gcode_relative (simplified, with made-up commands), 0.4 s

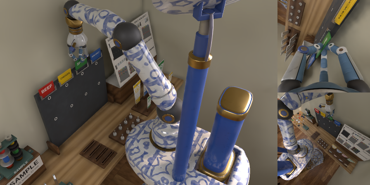R 565 -56 407, 6 -2 -100, 100 -4 6, 0, tips 0 -10 146, 5 4 146, -5 4 146. Base. Camera -204 691 1088, 39 -65 -65, -86 -51 0

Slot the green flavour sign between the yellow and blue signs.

G91 G1 X0.3 Y-0.3 Z-7.4 A-0.3 B0.0 C0.0 S7.4
